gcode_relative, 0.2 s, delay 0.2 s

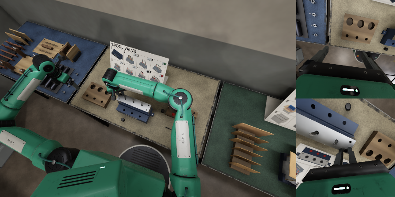R 501 229 137, 0 0 -100, -50 87 0, 18. L 434 519 231, 0 0 -100, -10 -100 0, 110. Base. Camera 209 -113 942, 36 18 -92, 31 -95 -7

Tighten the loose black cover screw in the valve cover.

T1 G91 G1 X0.0 Y0.0 Z0.0 A0.0 B0.0 C22.9 S17.7
